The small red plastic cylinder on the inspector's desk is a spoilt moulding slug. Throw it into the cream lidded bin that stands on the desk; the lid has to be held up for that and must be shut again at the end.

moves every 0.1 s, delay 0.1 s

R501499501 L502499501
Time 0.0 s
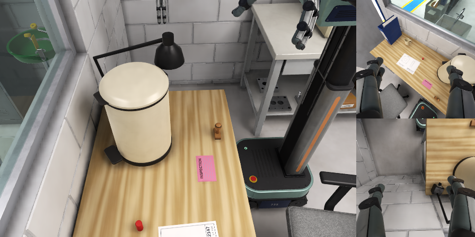C547 R482643553500600500501500400126t500425646i512574647m488574647e557611555 L542561370446573459443503582126t500575645i512426647m488426647e642544363

L501500502501500500500
L496504504505500501500
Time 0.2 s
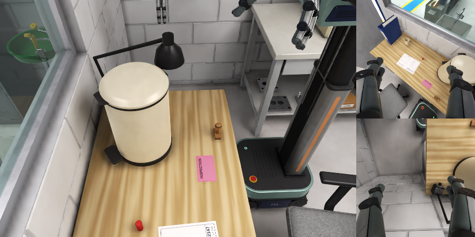C547 R482643553500600500501500400126t500425646i512574647m488574647e557611555 L542561370446573459443503582126t500575645i512426647m488426647e642544363

L488511507513499503500
L479519512523497504500
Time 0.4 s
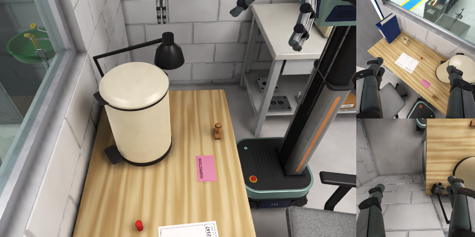C547 R482642553500600500501500400126t500425646i512574647m488574647e557611555 L540562371445575463443498582126t500575645i512426647m488426647e642544363

L472526515532495505500
L465531519541492506500
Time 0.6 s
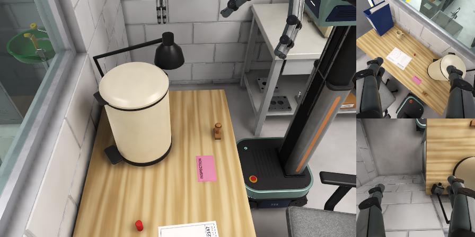C547 R482642553500600500501500400126t500425646i512574647m488574647e557611555 L535567374444579475441482578126t500575645i512426647m488426647e640546362

L460533520549488507500
L458533516555483505500
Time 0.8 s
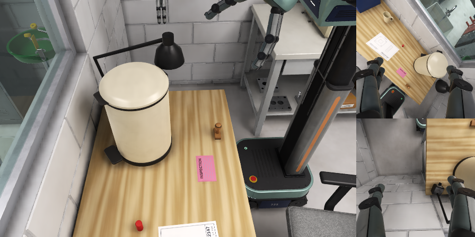C547 R482643553500600500501500400126t500425646i512574647m488574647e557611555 L525575380441581503436451559126t500575645i512426647m488426647e633554359

L456534511561478503500
L457534499563473501500
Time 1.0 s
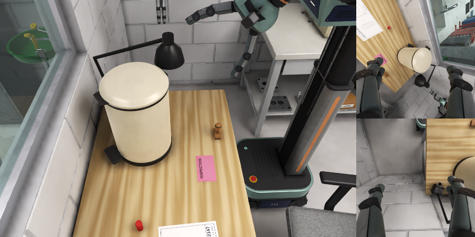C547 R482643553500600500501500400126t500425646i512574647m488574647e557611555 L515582383438573528430432523126t500575645i512426647m488426647e628562357

L458538485565468498500e485556497
L463544471565464496500e488554501
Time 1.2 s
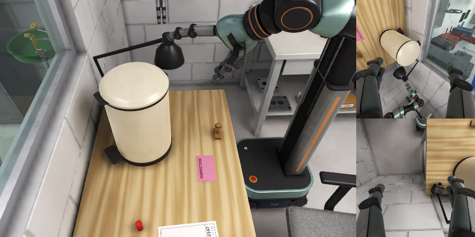C547 R482643553500600500501500400126t500425646i512574647m488574647e557611555 L508588382433562541428431488126t500575645i512426647m488426647e626567357

L470553456563461494500
L481561446559461492500
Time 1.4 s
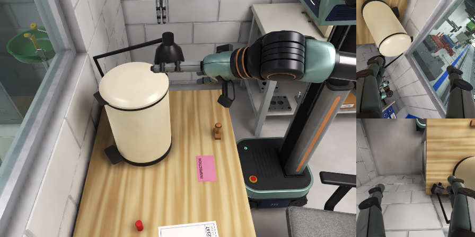C547 R482643553500600500501500400126t500425646i512574647m488574647e558611555 L500597375424545547435452442126t500575645i512426647m488426647e623578357

L492567440553461492500
L503569443545464492500
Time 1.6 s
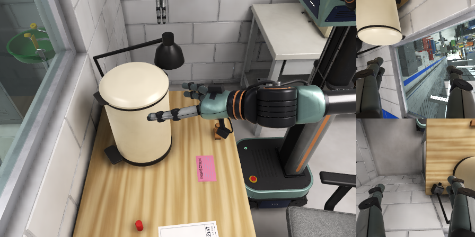C547 R482642553500600500501500400126t500425646i512574647m488574647e557611555 L495610363414532541453487412126t500575645i512426647m488426647e623589358

L512566449537468492500
L516556459529474494500
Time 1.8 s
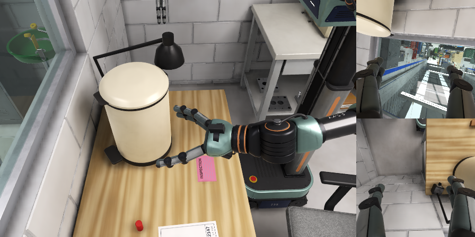C547 R482642553500600500501500400126t500425646i512574647m488574647e557611555 L496625351408527527477518404126t500575645i512426647m488426647e625597360

L516543470520481496500
L511525483511488497500
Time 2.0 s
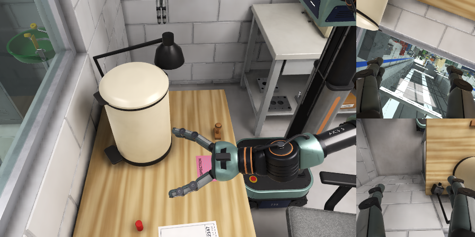C547 R482642553500600500501500400126t500425646i512574647m488574647e557611555 L499637342405527516495538407126t500575645i512426647m488426647e626602362

L506509494
hold
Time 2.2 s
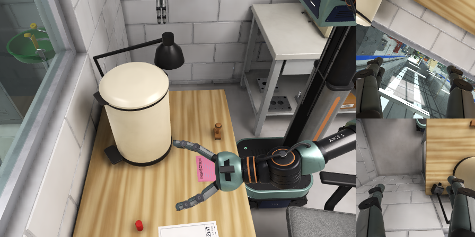C547 R482643553500600500501500400126t500425646i512574647m488574647e557611555 L500641338405528511502544410126t500575645i512426647m488426647e627605363

L502498502500500500500
hold
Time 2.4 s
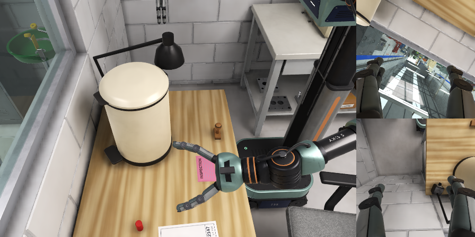C547 R482643553500600500501500400126t500425646i512574647m488574647e557611555 L500641338405528511502543410126t500575645i512426647m488426647e627605363

R502499501
R502501501 L503499501
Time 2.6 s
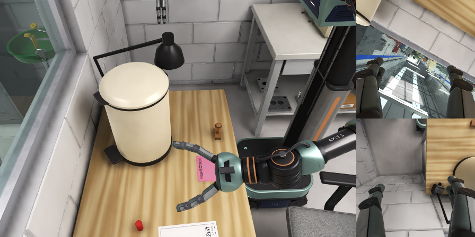C547 R482643553500600500501500400126t500425646i512574647m488574647e557611555 L500641339405528511502544410126t500575645i512426647m488426647e627606363

R502505501e499504500 L503503501e500506500
R502509501e499509500 L503508502e500512500
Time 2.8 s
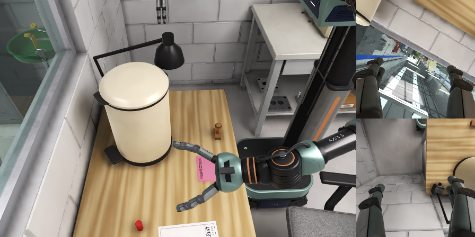C547 R482643553500600500501500400126t500425646i512574647m488574647e557611555 L500642338405528511502544410126t500575645i512426647m488426647e627606363

R501513501e499513500 L502512502e499516500
R501516501e499516500 L502515501e499520501
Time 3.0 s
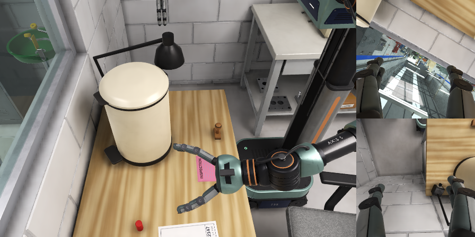C547 R482646553500600500501500400126t500425646i512574647m488574647e558613555 L500644339405528511502544410126t500575645i512426647m488426647e627607363

R501521501e499519500 L502520501e499524501
R502525501e500522500 L502524502e499528502
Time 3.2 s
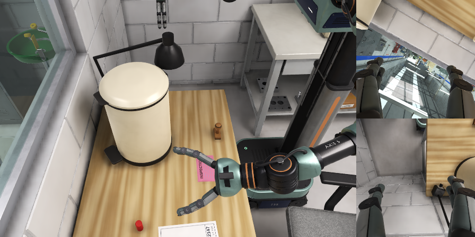C547 R482649553500600500501500400126t500425646i512574647m488574647e557617555 L500648338405528511502544410126t500575645i512426647m488426647e627611363

R501528501e501523500 L502526502e498530504
R501525501e500521500 L502523501e498527503
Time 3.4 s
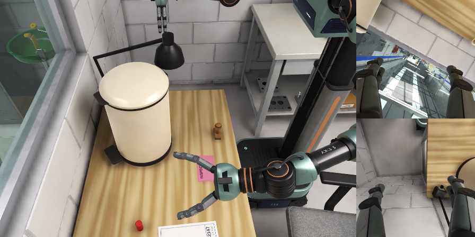C547 R482655553500600500501500400126t500425646i512574647m488574647e558622555 L500654338405528511502544410126t500575645i512426647m488426647e627616363

R502522502e499521500 L502521502e499525501
R502520502e499521500 L502520502e499524501
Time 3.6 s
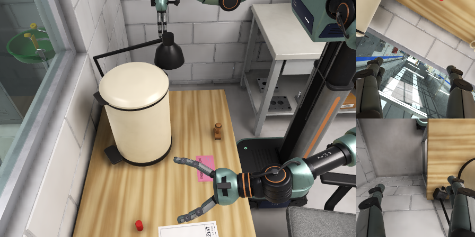C547 R482661553500600500501500400126t500425646i512574647m488574647e558627555 L500659338405528511502544410126t500575645i512426647m488426647e627622363

R502520501e499520500 L503520502e500523500
R501520501e499519500 L503520501e499523501
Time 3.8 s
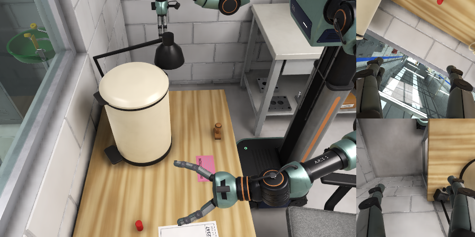C547 R482665553500600500501500400126t500425646i512574647m488574647e558631555 L500664338405528511502544410126t500575645i512426647m488426647e627627363

R501519501e499519500 L502518501e499522501
R501521501e499520500 L502520501e499524501
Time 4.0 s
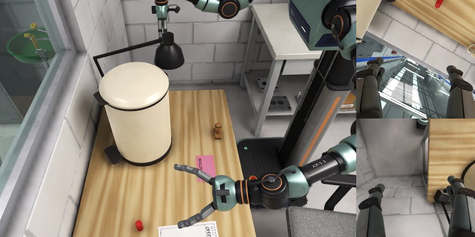C547 R482670553500600500501500400126t500425646i512574647m488574647e558638555 L500669338405528511502544410126t500575645i512426647m488426647e627633363

R501522501e499521500 L502521502e499525501
R501522501e499521500 L502521502e499524501
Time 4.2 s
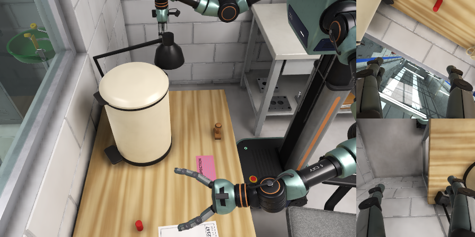C547 R482674553500600500501500400126t500425646i512574647m488574647e558640555 L500673338405528511502544410126t500575645i512426647m488426647e627635363

R501521501e499520500 L502520501e499524501
R502521501e499521500 L502520501e499524501
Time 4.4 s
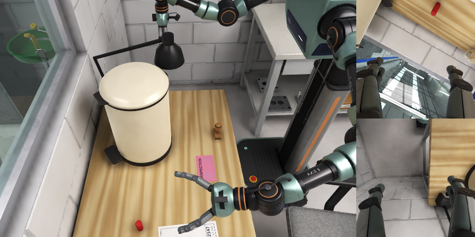C547 R482679553500600500501500400126t500425646i512574647m488574647e558645555 L500677339405528511502544410126t500575645i512426647m488426647e627640363

R502521501e500521500 L502520501e499524501
R502521501e499520500 L502519502e499523501
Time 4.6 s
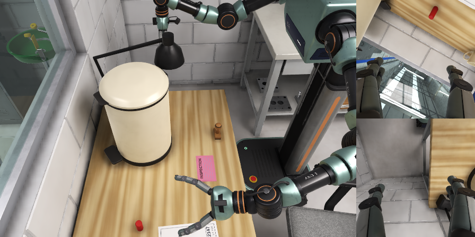C547 R482684553500600500501500400126t500425646i512574647m488574647e558652555 L500683338405528511502544410126t500575645i512426647m488426647e627647363

R501520501e499519500 L502518502e499522501
R501518501e499518500 L502518502e500521500
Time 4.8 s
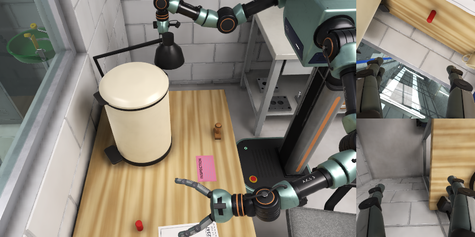C547 R482688553500600500501500400126t500425646i512574647m488574647e558654555 L500686339405528511502544410126t500575645i512426647m488426647e627649363

R501520501e499520500 L502520501e499523501
R501521501e499520500 L502520501e499524501
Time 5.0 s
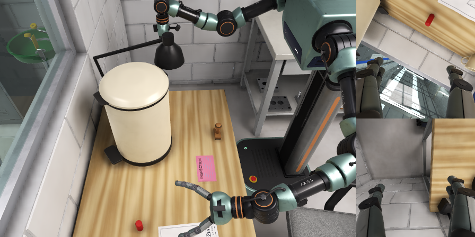C547 R482693553500600500501500400126t500425646i512574647m488574647e558660555 L500692339405528511502544410126t500575645i512426647m488426647e627656363

R501522501e499521500 L502520501e499524501
R501521501e499521500 L502520501e499524501
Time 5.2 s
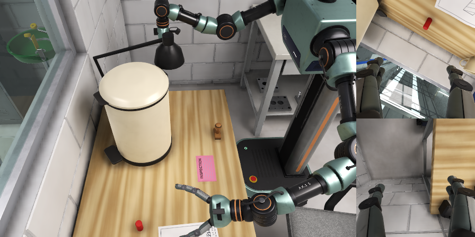C547 R482697553500600500501500400126t500425646i512574647m488574647e558663555 L500695339405528511502544410126t500575645i512426647m488426647e627658363

R501522501e499522500 L502522501e499525501
R501521501e499521500 L502521501e499524501
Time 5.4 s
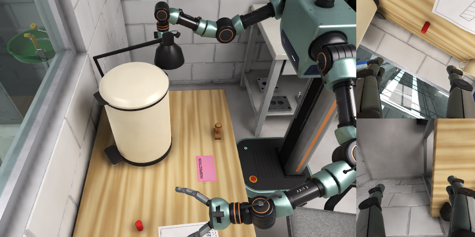C547 R482701553500600500501500400126t500425646i512574647m488574647e558667555 L500700338405528511502544410126t500575645i512426647m488426647e627663363

R502521501e499521500 L502520501e499524501
R502521501e500521500 L502520501e499523501
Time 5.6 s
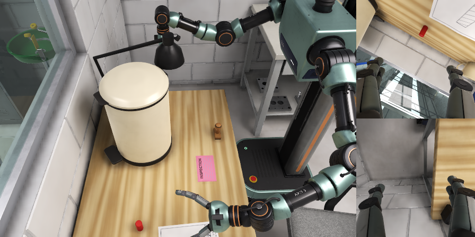C547 R482707553500600500501500400126t500425646i512574647m488574647e558674555 L500706338405528511502544410126t500575645i512426647m488426647e627670363

R501521501e499520500 L502519502e499523501
R501518501e499519500 L502517502e500521500
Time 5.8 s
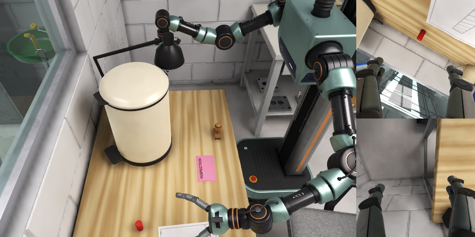C547 R482710553500600500501500400126t500425646i512574647m488574647e558677555 L500709338405528511502544410126t500575645i512426647m488426647e627672363

R501517501e498519500 L502516501e500519499
R501512501e498515500 L502512501e500515498
